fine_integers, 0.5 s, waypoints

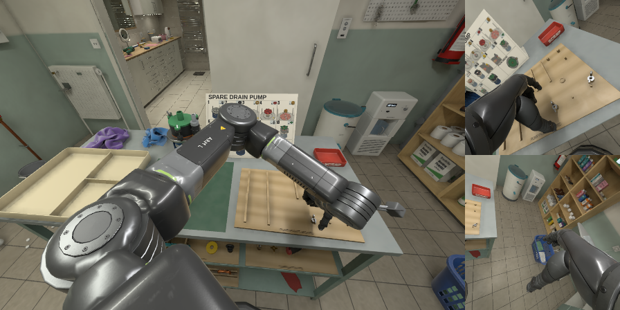R 377 -335 448, 0 0 -100, 100 0 0, 96, tips 15 -12 123, 21 106 124, 4 106 125, -13 107 122, -28 104 102. L 454 80 72, 0 0 -100, -80 -60 0, 57, tips 15 2 124, 15 -96 125, 6 -43 74, -10 -40 66, -22 -39 60. Base. Head 45 40. Camera 64 58 565, 52 54 -66, 71 -71 -2
37719,-33466,44756,-22190,-22211,-49,9600,1495,-1195,12309,2112,10564,12424,395,10626,12532,-1255,10668,12163,-2816,10435,10223,45369,7965,7188,-28056,14131,-1,5694,1462,248,12430,1516,-9564,12504,628,-4329,7388,-1016,-4049,6621,-2165,-3863,5996,0,0,0,7867,6985

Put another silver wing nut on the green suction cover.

37710,-33449,44763,-22199,-22221,-25,9600,1493,-1193,12310,2112,10562,12425,393,10624,12532,-1256,10666,12164,-2816,10434,10224,45362,7922,5762,-28108,14014,9,4029,1520,-951,12433,1518,-8243,12507,630,-4347,7363,-1027,-4065,6538,-2138,-3859,6003,9,13,-4,7863,6984
